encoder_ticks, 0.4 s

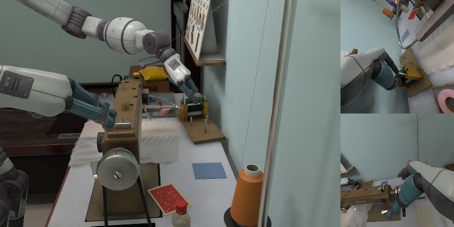R joints 11 32 32 112 71 -84 21, 552 -452 306, 12 70 -71, 98 -18 0, 119, tips 21 -14 152, 30 130 154, 6 130 155. L joints 52 38 -56 86 56 -37 -42, 798 146 98, 50 10 -86, -35 93 -9, 6, tips 20 -40 153, 24 -77 155, 9 -55 78. Torso joints 555. Base. Camera 751 -984 547, -3 91 -41, 100 3 -2
2175,2407,2413,3321,2859,1089,2290,119,21,-14,152,30,130,154,6,130,155,2642,2480,1413,3024,2684,1631,1569,6,20,-40,153,24,-77,155,9,-55,78,555,0,0,2048

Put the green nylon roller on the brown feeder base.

2175,2407,2412,3321,2859,1089,2290,119,21,-13,152,30,130,154,6,130,155,2637,2475,1410,3013,2684,1640,1562,0,21,-46,151,25,-71,153,9,-55,78,555,0,0,2048
